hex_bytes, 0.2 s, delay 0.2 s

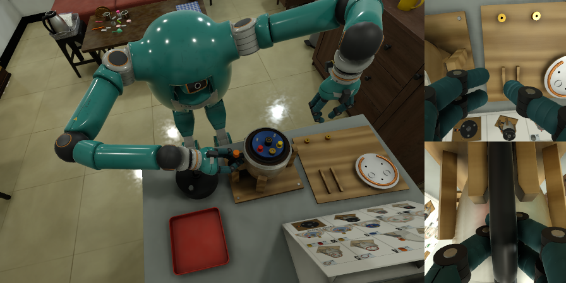R 15 653 323, 83 54 15, -18 0 98, 0, tips 0 13 138, 12 0 142, -12 -3 142. L 271 528 400, 4 100 1, 100 -4 3, 13, tips 0 16 144, 12 -14 146, -12 -14 146. Base. Camera 784, -9 84 53, 99 11 0

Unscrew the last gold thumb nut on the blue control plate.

800800800800800800FFF8008008008008008008008008006BB5B180083480B87DE02800800800800800800800800800800800800
